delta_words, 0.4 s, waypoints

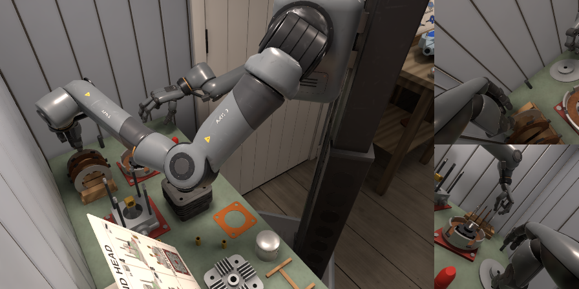R -222 654 876, -45 87 -20, -79 -50 -35, 64, tips 17 6 124, 27 86 125, 6 87 125, -13 40 67. L -416 607 695, 0 100 0, 55 0 -84, 12, tips 17 -33 123, 25 -61 125, 6 -61 124, -13 -40 67. Base. Camera 743, -1 66 75, 100 2 0

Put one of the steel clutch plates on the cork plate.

R right 0 open 1t500499500i500500500r500501499 L down 24 away 1 tipaway 0 open 1t500500500i500500500m500500500r500500500 B500500500
